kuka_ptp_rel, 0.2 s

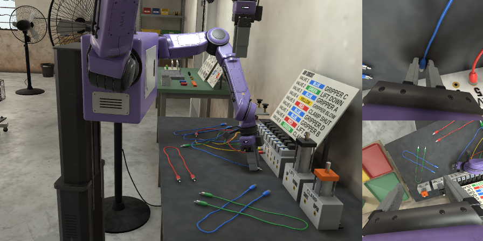R joints 170 32 42 105 4 -108 78, 391 -163 459, 0 0 -100, 0 100 0, 94. L joints 104 22 42 99 -89 -41 68, 515 98 16, 25 -12 -96, 43 90 0, 21. Torso joints 833. Base. Camera 305 -1079 541, -6 95 -30, 100 8 5

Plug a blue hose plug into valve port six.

L: PTP_REL {A1 -0.04, A2 -0.03, A3 -0.02, A4 -0.08, A5 0.06, A6 0.03, A7 -0.07}
L: GRIP(3.5)
